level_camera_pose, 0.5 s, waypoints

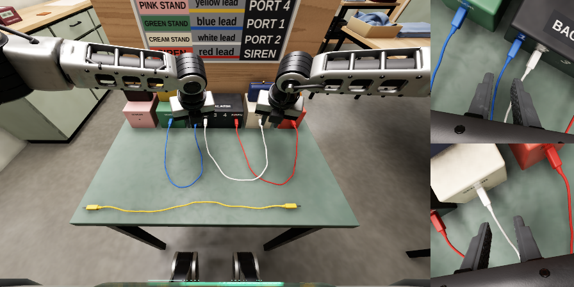R 177 349 377, 9 94 33, 96 0 -28, 30. L -69 351 378, -9 94 33, 96 0 26, 24. Base. Head 0 50. Camera 448, 0 77 64, 100 0 0
R544587344509594533596500472030 L483588344491594533596500526024 B500500500 E500500

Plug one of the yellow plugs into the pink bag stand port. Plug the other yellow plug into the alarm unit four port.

R548585331520594527580500440032 L464586331480594528581500559026
